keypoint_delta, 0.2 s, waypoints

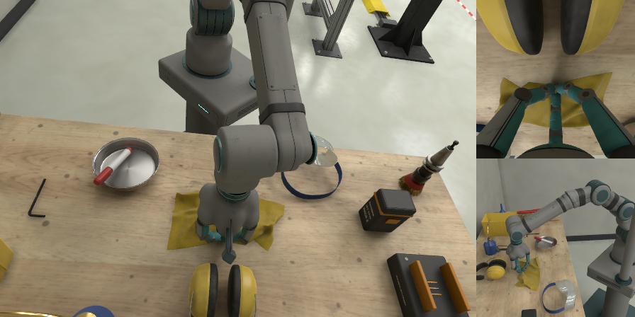R 59 633 291, -1 100 0, -86 0 50, 4, tips 0 -11 180, 10 6 181, -11 7 180. Camera 654, 12 78 62, 99 -15 0

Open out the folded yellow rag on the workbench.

R500503501519501491482501513t500527483i469481473m533480474
